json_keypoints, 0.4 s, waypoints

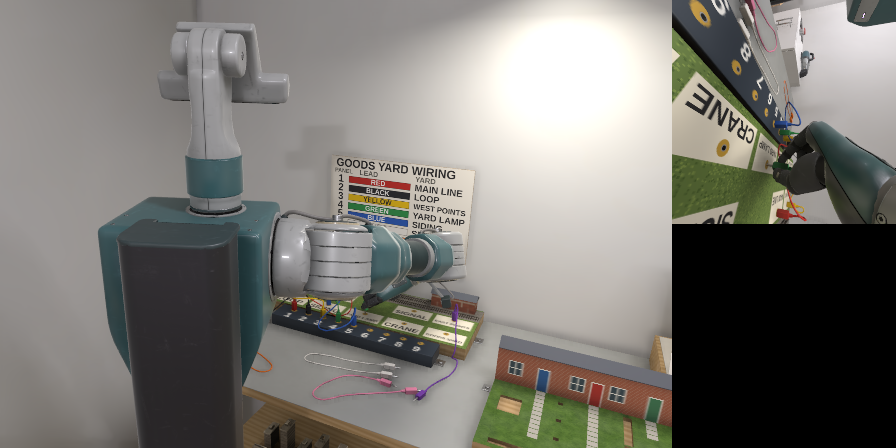R 630 -233 60, 45 56 -70, -70 70 11, 0, tips 15 37 125, 16 59 126, 6 45 63, -10 43 56, -22 42 51. Camera -616 -199 675, 95 4 -30, 5 -100 2
{"arm": {"points": [576.6, -299.6, 144.6, 637.2, -239.9, 59.4, 622.9, -225.7, 61.6], "thumb": [15.1, 36.7, 124.7], "index": [15.7, 58.7, 125.5], "middle": [6.3, 45.2, 62.7], "ring": [-9.7, 43.1, 55.6], "little": [-21.9, 41.9, 50.9]}}

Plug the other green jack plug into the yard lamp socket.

{"arm": {"points": [576.5, -300.3, 142.5, 636.9, -240.6, 57.2, 622.8, -226.6, 59.4], "thumb": [16.8, 48.0, 121.6], "index": [17.4, 47.1, 121.7], "middle": [6.2, 45.3, 62.7], "ring": [-9.8, 43.3, 55.5], "little": [-21.4, 41.3, 51.9]}}
